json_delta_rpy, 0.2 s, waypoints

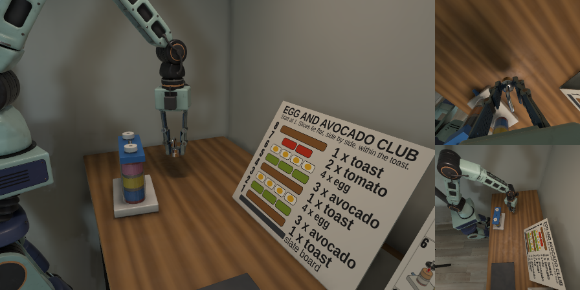R 444 -143 108, 0 0 -100, 62 -78 0, 31. Base. Camera -149 -876 452, 69 64 -34, 69 -73 1

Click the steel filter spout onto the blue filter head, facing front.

{"arm": {"position": {"x": -32.1, "y": -1.8, "z": 33.0}, "rotation": {"roll": 0.0, "pitch": 0.7, "yaw": -14.5}, "grip": 0.13}}
